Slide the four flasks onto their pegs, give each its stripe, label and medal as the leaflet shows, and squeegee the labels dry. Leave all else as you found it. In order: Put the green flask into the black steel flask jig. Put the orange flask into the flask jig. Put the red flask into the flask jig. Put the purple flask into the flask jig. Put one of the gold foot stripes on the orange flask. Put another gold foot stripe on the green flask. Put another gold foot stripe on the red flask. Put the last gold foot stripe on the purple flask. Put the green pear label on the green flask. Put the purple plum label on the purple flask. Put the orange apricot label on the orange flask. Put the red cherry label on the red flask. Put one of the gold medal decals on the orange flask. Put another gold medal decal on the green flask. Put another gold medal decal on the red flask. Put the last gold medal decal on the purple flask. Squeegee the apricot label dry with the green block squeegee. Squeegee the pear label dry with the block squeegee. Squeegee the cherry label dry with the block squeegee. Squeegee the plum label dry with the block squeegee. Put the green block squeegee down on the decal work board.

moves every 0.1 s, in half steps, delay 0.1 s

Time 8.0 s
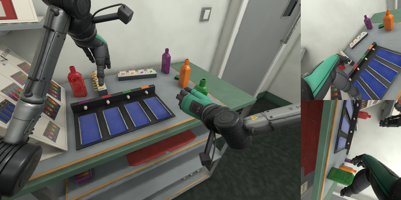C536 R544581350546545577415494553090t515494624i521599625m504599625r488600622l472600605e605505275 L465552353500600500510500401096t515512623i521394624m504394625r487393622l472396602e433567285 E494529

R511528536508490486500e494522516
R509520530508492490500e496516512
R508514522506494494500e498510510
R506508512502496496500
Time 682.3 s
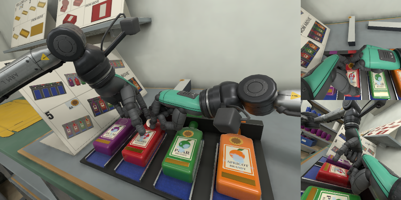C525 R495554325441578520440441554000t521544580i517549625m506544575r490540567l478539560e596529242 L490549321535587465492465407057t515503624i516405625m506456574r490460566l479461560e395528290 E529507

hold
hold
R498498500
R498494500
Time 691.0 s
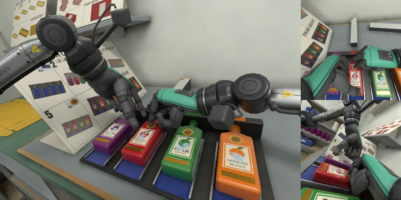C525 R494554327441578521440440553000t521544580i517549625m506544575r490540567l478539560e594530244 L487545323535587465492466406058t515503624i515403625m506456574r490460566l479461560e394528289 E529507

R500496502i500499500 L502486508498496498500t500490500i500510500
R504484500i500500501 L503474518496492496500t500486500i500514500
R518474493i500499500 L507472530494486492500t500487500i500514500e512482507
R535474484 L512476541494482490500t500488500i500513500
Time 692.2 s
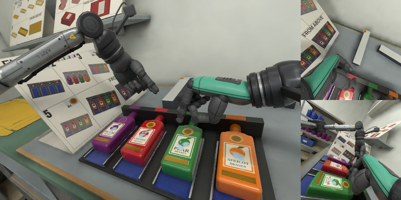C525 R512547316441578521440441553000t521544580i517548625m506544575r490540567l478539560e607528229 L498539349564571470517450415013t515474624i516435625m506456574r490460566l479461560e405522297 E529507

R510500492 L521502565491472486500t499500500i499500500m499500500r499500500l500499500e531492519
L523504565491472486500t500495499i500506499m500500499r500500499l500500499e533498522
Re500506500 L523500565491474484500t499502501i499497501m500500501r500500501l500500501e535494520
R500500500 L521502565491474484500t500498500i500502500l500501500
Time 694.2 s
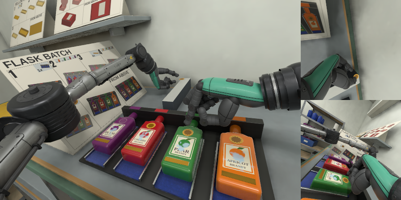C525 R515547315441578520440441554000t521544580i517548625m506544575r490540567l478539560e608530226 L520552407592529524536413467010t515471625i515436625m506456574r490460566l479461560e445528312 E529507

hold
hold
L502500500
L504502498
L508502498
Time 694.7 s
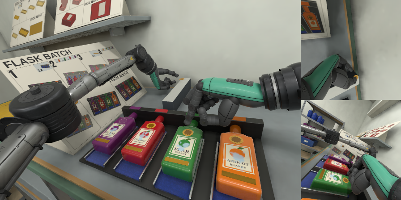C525 R515547315441578520440441554000t521544580i517548625m506544575r490540567l478539560e608530226 L520553407592529525536413467010t515471625i515436625m506456574r490460566l479461560e446528312 E529507

L510502498
L512502499
L510502498
L510500498
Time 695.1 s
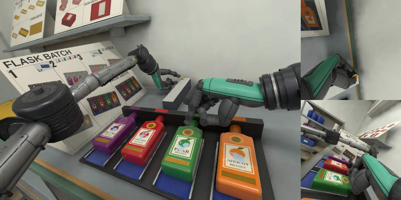C525 R515547315441578520440441554000t521544580i517548625m506544575r490540567l478539560e608530226 L522554407592529525536413467010t515471625i515436625m506456574r490460566l479461560e447529312 E529507

L510498498
L508498498
L506500500
L504500500
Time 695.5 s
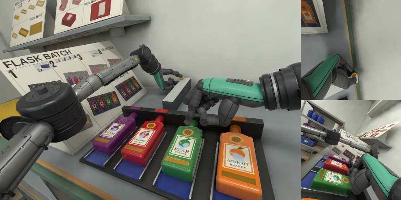C525 R515547315441578520440441554000t521544580i517548625m506544575r490540567l478539560e608530226 L524554407592529525536413467010t515471625i515436625m506456574r490460566l479461560e448529312 E529507

hold
hold
hold
hold
L500498502t500498500i500501500
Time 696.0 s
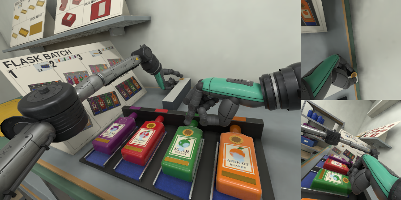C525 R515547315441578520440441554000t521544580i517548625m506544575r490540567l478539560e608530226 L525554407592529525536413467010t515471625i515436625m506456574r490460566l479461560e449529312 E529507

Lt500494500i501505500
hold
Lt500494500i501505500
Lt500495500i500505500
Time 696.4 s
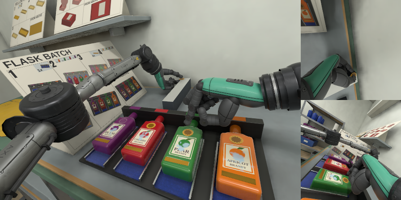C525 R515547315441578520440441554000t521544580i517548625m506544575r490540567l478539560e608530226 L525554407592529525536413467002t515466625i516440626m506456574r490460566l479461560e450529312 E529507

Lt500495500i500505500
Lt499495500i500505500
Lt500495500i501506500
Lt500495498i501505498r500500499l500500499
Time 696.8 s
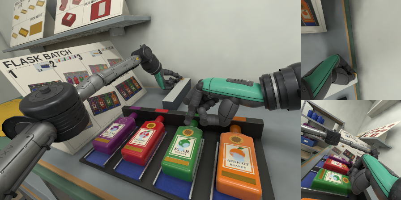C525 R515547315441578520440441554000t521544580i517548625m506544575r490540567l478539560e608530226 L525554407592529525536413467000t515461625i516445626m506456574r490460566l479461560e450529312 E529507

Li501505498m500500497r500500497l500500497
hold
L500498500t500495498m500500497r500500497l501500497
L500494500i500503499m500500497r500499498l501499498
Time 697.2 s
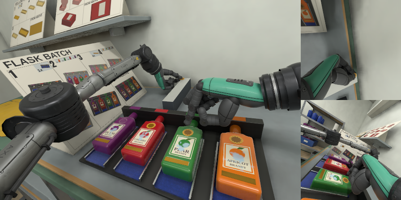C525 R515547315441578520440441554000t521544580i517548625m506544575r490540567l478539560e608530227 L525554407592529525536413467000t515460624i517447625m506456572r490460563l478461557e450529312 E529507

L500490500r500499498
L500490498m500500498l500499499
L500490498t501496499
L500488498
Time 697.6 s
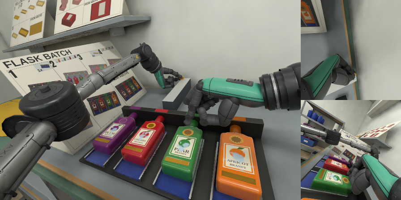C525 R515547315441578520440441554000t521544580i517548625m506544575r490540567l478539560e608530226 L525552407592529525536413467000t515459624i516447625m506456569r490459561l479460555e450528312 E529507

L500488498
L500492498
L500494500
hold
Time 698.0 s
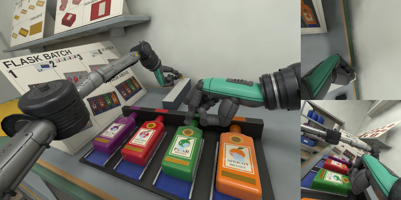C525 R515547315441578520440441554000t521544580i517548625m506544575r490540567l478539560e608530226 L525550407592529525536413467000t515459624i516447625m506456569r490459561l479460555e451527312 E529507

hold
hold
L496488490502504502500
L493474480504508506500
L489468467506514508500
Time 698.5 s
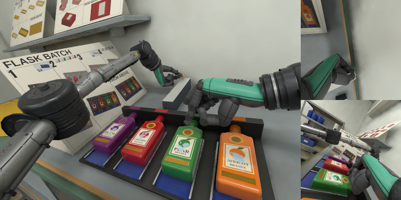C525 R515547315441578520440441554000t521544580i517548625m506544575r490540567l478539560e608530226 L525549406592530524537413466000t515459624i516447625m506456569r490459561l479460555e450527312 E529507

L488470455508518510500e450476492
L486474447509522512500e444476489
L487476439509526514500e443480485
L483482439509526514500
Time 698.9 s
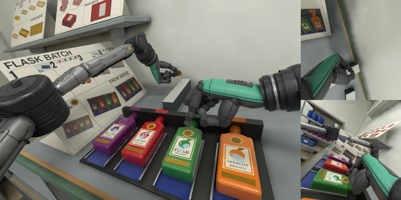C525 R516548315441578520440441553000t521544580i517548625m506544575r490540567l478539560e608531227 L522544398592535514538418456000t515459624i516447625m506456569r490459561l479460555e440523311 E529507

L479486441509526514500
L470486445509526514500t502496499i501504499m500500499r499500499l500500499
L464490444509526514500t502495499
L460492448509526514500m500500498r500499498
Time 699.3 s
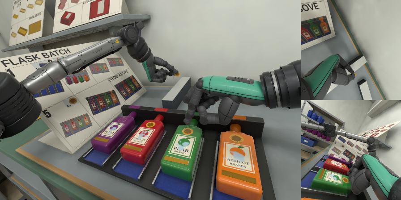C525 R515547314441578520440441554000t521544580i517548625m506544575r490540567l478539560e608530226 L516540384589545500537427443000t515459624i516447625m506456568r490459561l479460555e427519307 E529507

L458494450509526516500i500505498l500500499
L458496450509526516500t501495498
L458498448509528514500
L458496446509528514500
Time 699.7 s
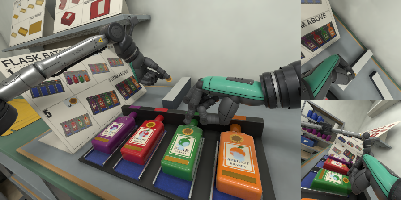C525 R515547314441578520440441554000t521544580i517548625m506544575r490540567l478539560e608530226 L507539373583555488533436431000t516459624i516447625m506456567r490458559l478460554e416520303 E529507

L460494446509526514500e461500476
L460492446509526514500
L459494444509526516500
L458498446509526516500
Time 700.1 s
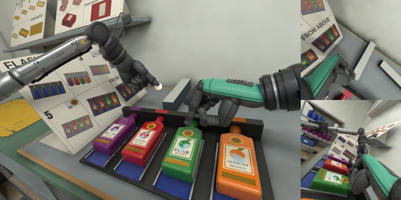C525 R516548315441578520440441553000t521544580i517548625m506544575r490540567l478539560e608531227 L498539362573564477524445420000t515459624i517448625m506456567r490458559l478460554e407522299 E529507

L458496448509526514500
L458496448509526514500
L460496446509526516500
L460496446509526516500
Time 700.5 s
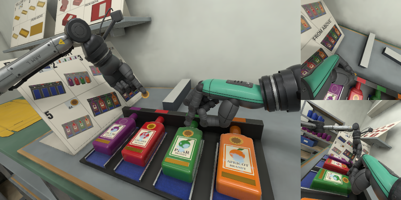C525 R516548315441578520440441554000t521544580i517548625m506544575r490540567l478539560e608531227 L487540350560574470514454412000t515459624i517448625m506456567r490458559l478460554e399526293 E529507

L462496448507524514500
L464504452507522512500
L468510456507522512500
L472512463506518510500t501495499i500503499
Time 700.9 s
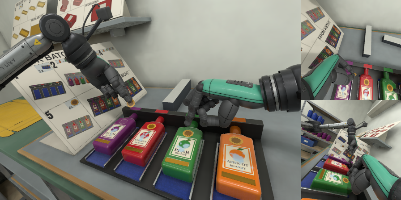C525 R516548315441578520440441554000t521544580i517548625m506544575r490540567l478539560e608531227 L478540339546582467502462408000t515459624i517448625m506456567r490458559l478460554e393529288 E529507

L477512467504516508500i500504499
L481512473504512508500t501496499i500503499
L485510479504510506500m500500501r500500501l501500501
L493504488
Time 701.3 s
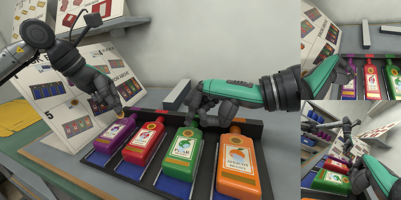C525 R516548315441578520440441554000t521544580i517548625m506544575r490540567l478539560e608531227 L472543332537587466494466406000t515459624i516447625m506456567r490458559l478460554e389533284 E529507

Lr500501501
L500500500
hold
hold
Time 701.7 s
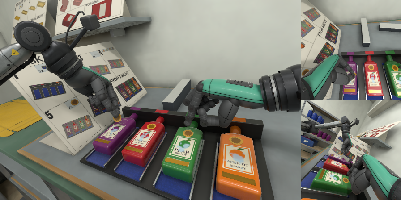C525 R516548315441578520440441554000t521544580i517548625m506544575r490540567l478539560e608531227 L471544330535587466492466406000t515459624i516447625m506456567r490459560l479460555e388534283 E529507

L500500504
L498502510
L495506516
L495508522
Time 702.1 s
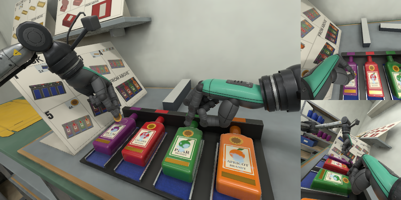C525 R516548315441578520440441554000t521544580i517548625m506544575r490540567l478539560e608531227 L471544332535587466492466406000t515459624i516447625m506456567r490459560l479460555e388533283 E529507

L495512524
L495514524
L497512524
L497512520
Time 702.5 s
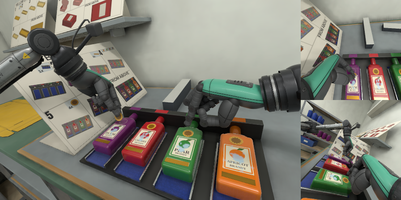C525 R516548315441578520440441554000t521544580i517548625m506544575r490540567l478539560e608531227 L470547337535587465492466406000t515459624i516447625m506456567r490459560l479460555e389534284 E529507

L497510514
L500506510
L500502506
hold
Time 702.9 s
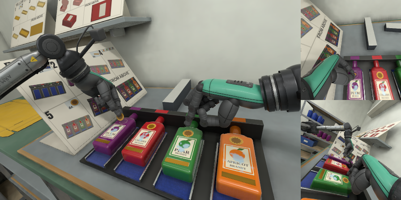C525 R516548315441578520440441554000t521544580i517548625m506544575r490540567l478539560e608531227 L470549340535587465492466406000t515459624i516447625m506456567r490459560l479460555e389534285 E529507

hold
L500496492t501497499i500503499
L501494486t500499500i500501500
L499492482t500501500i500499500
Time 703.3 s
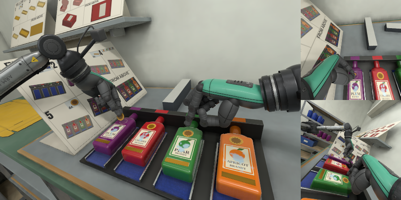C525 R516548315441578520440441554000t521544580i517548625m506544575r490540567l478539560e608531227 L470549340535587466492466406000t515459624i516447625m506456567r490459560l479460555e389534285 E529507

L499492482t500501500i500499500
L499492484t500502500i500498500
L499492484t500503500i499497500
L499492484t500506500i499493500m500500501r500500501l500500501
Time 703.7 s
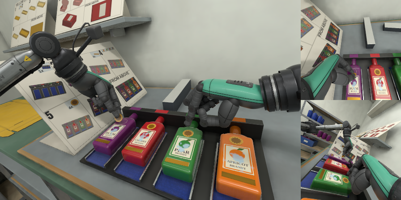C525 R516548315441578520440441554000t521544580i517548625m506544575r490540567l478539560e608531227 L469547337535587466492466406000t515461624i516446625m506456568r490459560l479460555e388534284 E529507

L499494482t500511500i498486499m500501503r500500502l500500502
L499494482t500515500i499480499m500501504
L499494484t500518500i499475498r500500502l500500502
L499494486t500519500i501473497m500500502r500500502
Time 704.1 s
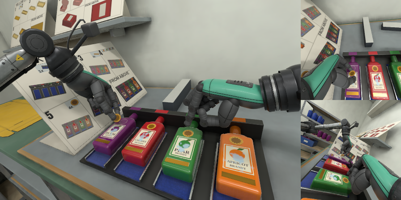C525 R516548315441578520440441554000t521544580i517548625m506544575r490540567l478539560e608531227 L469546333535587466492466406011t515471624i515433625m506457570r490459562l479460556e387535282 E529507

L499496488t500519500i501473496m500499503l500500502
Lt500518500i502473496r500500502
L500500498t500515500i501482498l500501501
Li501489499r500501502l500501501
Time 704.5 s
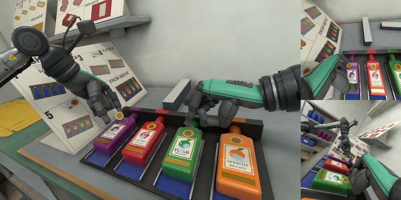C525 R516548315441578520440441554000t521544580i517548625m506544575r490540567l478539560e608531227 L469545331535587466492466406052t515494625i516398621m506456574r490459564l479460558e387535281 E529507

Li500497501
Li500502502
Li499507503
Li498512504
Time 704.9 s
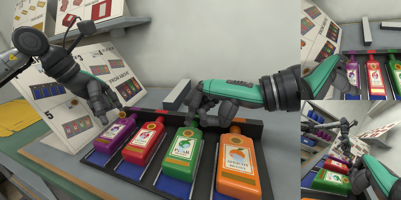C525 R516548315441578520440441554000t521544580i517548625m506544575r490540567l478539560e608531227 L469545331535587466492466406066t515503625i517388621m506456574r490460566l479461559e387535282 E529507

Li498512504
Li499511503
Li500508501
Li500504500
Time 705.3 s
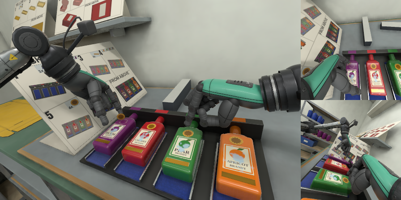C525 R516548315441578520440441554000t521544580i517548625m506544575r490540567l478539560e608531227 L469545331535587466492466406059t515503625i515402626m506456574r490460566l479461559e387535281 E529507

Li500499500
Li500497500
hold
hold
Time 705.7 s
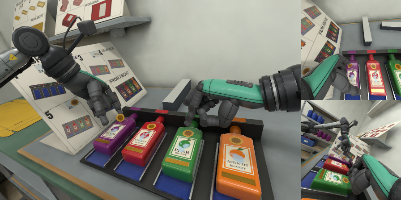C525 R516548315441578520440441554000t521544580i517548625m506544575r490540567l478539560e608531227 L469545331535587466492466406059t515504625i515404626m506456574r490460566l479461559e387535281 E529507

hold
hold
hold
hold
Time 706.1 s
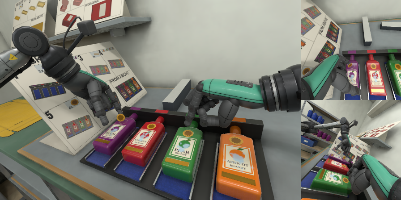C525 R516548315441578520440441554000t521544580i517548625m506544575r490540567l478539560e608531227 L469545331535587466492466406059t515504625i515403626m506456574r490460566l479461559e387535281 E529507

hold
hold
hold
hold
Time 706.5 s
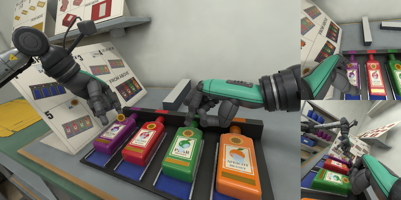C525 R516548315441578520440441554000t521544580i517548625m506544575r490540567l478539560e608531227 L469545331535587466492466406059t515504625i515403626m506456574r490460566l479461559e387535281 E529507

hold
hold
hold
hold
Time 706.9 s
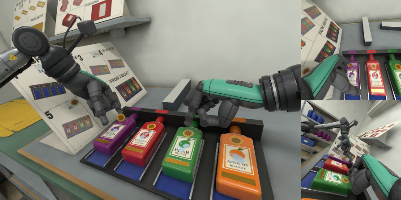C525 R516548315441578520440441554000t521544580i517548625m506544575r490540567l478539560e608531227 L469545331535587466492466406059t515504625i515403626m506456574r490460566l479461559e387535281 E529507

hold
hold
hold
hold
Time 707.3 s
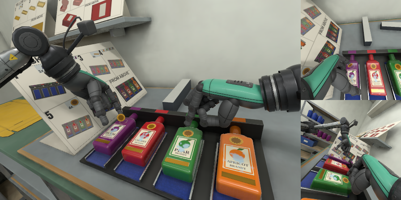C525 R516548315441578520440441554000t521544580i517548625m506544575r490540567l478539560e608531227 L469545331535587466492466406059t515504625i515403626m506456574r490460566l479461559e387535281 E529507

hold
hold
hold
hold
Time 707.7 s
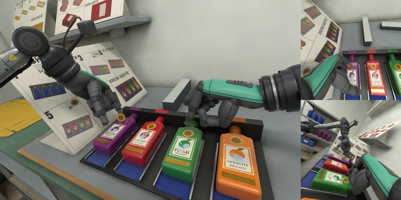C525 R516548315441578520440441554000t521544580i517548625m506544575r490540567l478539560e608531227 L469545331535587466492466406059t515504625i515403626m506456574r490460566l479461559e387535281 E529507

hold
hold
hold
hold
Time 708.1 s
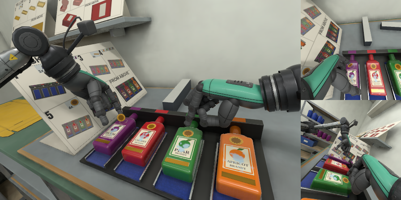C525 R516548315441578520440441554000t521544580i517548625m506544575r490540567l478539560e608531227 L469545331535587466492466406059t515504625i515403626m506456574r490460566l479461559e387535281 E529507

hold
R488498505 L500498498
R475498511 L502498496
R465498516 L504498492
R459496520 L504500490
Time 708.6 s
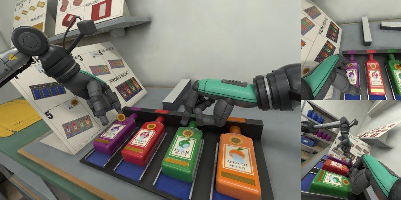C525 R513548316441578520440441553000t521544580i517548625m506544575r490540567l478539560e607530229 L469545330535587466492466406059t515504625i515403626m506456574r490460566l479461559e387535282 E529507

R451494522 L504500490
R445494524500500500500 L504502490
R441494525 L502504498
R441494525 L500504508
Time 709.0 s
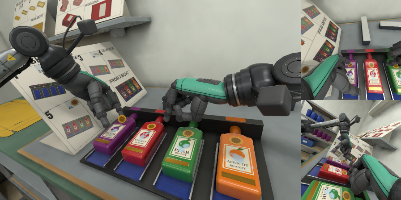C525 R503547322441578520439441553000t521544580i517548625m506544575r490540567l478539560e600527237 L470545328535587466492466406059t515503625i515403626m506456574r490460566l479461559e386535281 E529507

R441494527500500498500 L498504510
R441496527 L498504510
R443502527500500500500 L500506508
R447508528 L500508506
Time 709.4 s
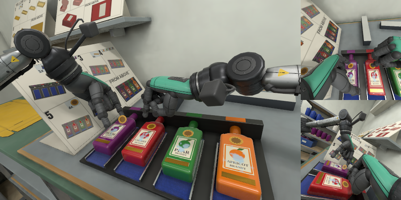C525 R490546328442579519439442554000t521544580i517548625m506544575r490540567l478539560e590524246 L470547330535587466492466406059t515503625i515403626m506456574r490460566l479461559e387535282 E529507

R453512524 L500506506
R457514520 L500506506
R463512516 L500504504
R469510515 L498504502
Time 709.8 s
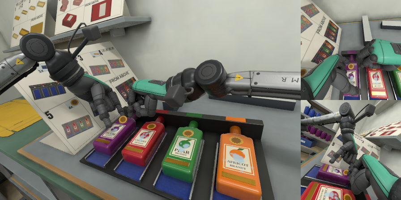C525 R480549334442579519439442554000t521544580i517548625m506544575r490540567l478539560e581525253 L470548332535587466492466406059t515503625i515403626m506456574r490460566l479461559e387536282 E529507

R475508511
R480506509
hold
R496500502 Li500500499
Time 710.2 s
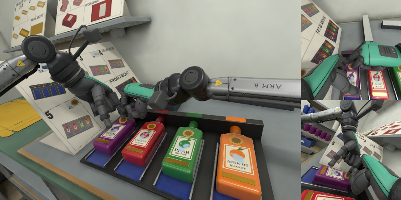C525 R474551337442579519439442554000t521544580i517548625m506544575r490540567l478539560e575526256 L469549332535587466492466406059t515503625i515403626m506456574r490460566l479461559e387536282 E529507

R500500500
hold
hold
hold
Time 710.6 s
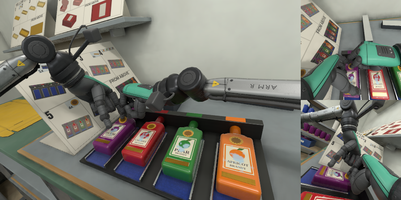C525 R473551337442579519439442554000t521544580i517548625m506544575r490540567l478539560e575526256 L469549332535587466492466406059t515503625i515404625m506456574r490460566l479461559e387536281 E529507

hold
hold
R500500502
R498500506
R496502506
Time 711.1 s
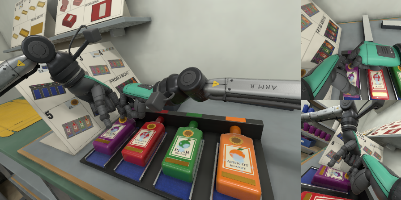C525 R474551338442579519439442554000t521544580i517548625m506544575r490540567l478539560e575527256 L469549332535587466492466406059t515503625i515403625m506456574r490460566l479461559e387536281 E529507

R498504504
R498506500
R498504500
R498504500 L500498500
